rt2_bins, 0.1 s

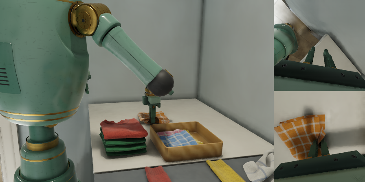R 355 -334 817, 1 -1 -100, -78 -63 0, 12. L 374 88 887, 31 0 -95, 91 -30 29, 30. Base. Camera -654 -786 1222, 86 46 -24, 47 -88 1

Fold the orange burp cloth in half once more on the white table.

0 129 128 128 128 128 128 234 128 128 128 128 128 128 186 128 128 128
